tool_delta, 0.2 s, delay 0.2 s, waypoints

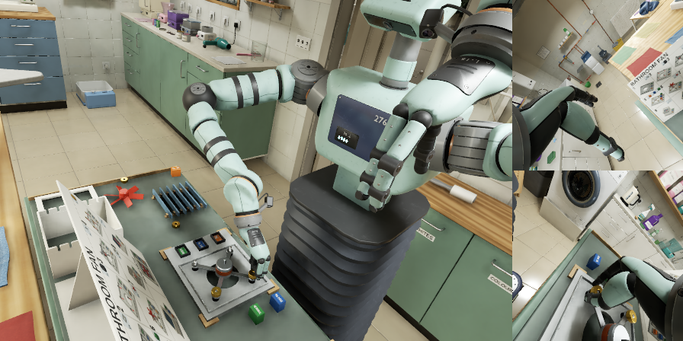R 84 608 565, 1 100 2, 43 1 -90, 7, tips 13 26 105, 12 55 106, 5 37 62. L 153 144 263, 0 100 0, 76 0 65, 81, tips 13 10 103, 18 -89 104, 3 -90 105. Base. Camera 1512, 7 51 86, 99 -14 0

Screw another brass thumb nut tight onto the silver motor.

R492501499499498497509t500494500i500505499m500500501 L500498501499500500500 B499500500
